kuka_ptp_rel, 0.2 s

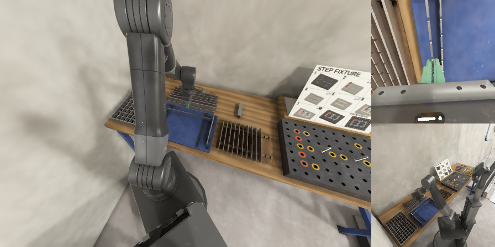R joints 41 39 94 1 47 98, 370 -348 71, 1 1 -100, -65 76 0, 2. Torso joints 480. Base. Head -32 54. Camera -107 -40 659, 50 -30 -81, -52 -85 0

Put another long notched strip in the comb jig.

PTP_REL {A1 -0.30, A2 -2.06, A3 4.36, A4 0.74, A5 -2.37, A6 -0.27}
GRIP(0.0)
